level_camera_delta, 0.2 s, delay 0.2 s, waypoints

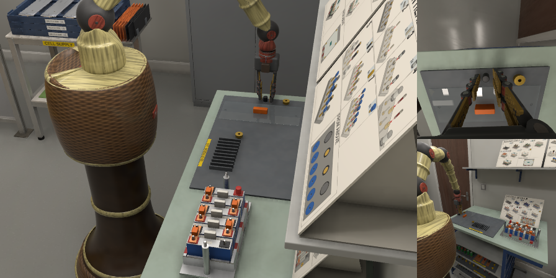R 182 1101 1770, -1 100 -1, 98 0 -22, 32. Base. Camera 1136, -3 59 80, 100 4 0

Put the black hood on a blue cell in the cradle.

R499499501501500500468 B500499500
